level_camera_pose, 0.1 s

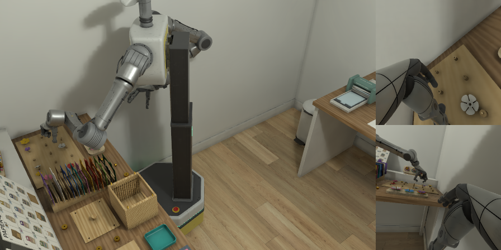R -313 1291 1864, -34 78 -52, -88 -47 -12, 104, tips 9 -10 133, 25 112 135, 6 113 135, -11 113 131. L -761 1291 1521, -12 99 -11, 70 0 -71, 25, tips 15 -22 122, 17 -80 124, 7 -47 80, -11 -44 71. Base. Camera 1349, 0 62 79, 100 0 0
R422823716466578448412453488104t500500500i500500500m500500500r500500500 L310823630488599489570500429025t500500500i500500500m500500500r500500500 B500500500

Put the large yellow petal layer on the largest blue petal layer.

L296823632487598489567501426025
